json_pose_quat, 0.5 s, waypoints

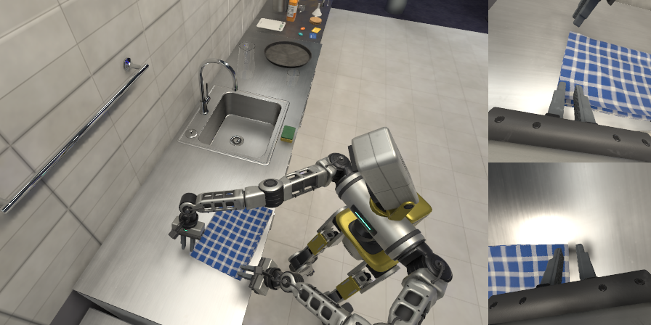R 668 -260 49, 24 29 -93, 74 -67 -1, 22. L 523 -83 56, 49 -64 -59, -79 -61 0, 15. Camera 699 195 1096, -31 -54 -78, -89 46 3
{"right": {"position": [0.668, -0.260, 0.049], "rotation": [0.084, -0.897, -0.398, -0.172], "gripper": 0.022}, "left": {"position": [0.523, -0.083, 0.056], "rotation": [0.201, 0.801, -0.392, 0.405], "gripper": 0.015}}

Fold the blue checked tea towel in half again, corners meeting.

{"right": {"position": [0.665, -0.265, 0.065], "rotation": [0.083, -0.897, -0.398, -0.171]}, "left": {"rotation": [0.200, 0.802, -0.392, 0.405]}}
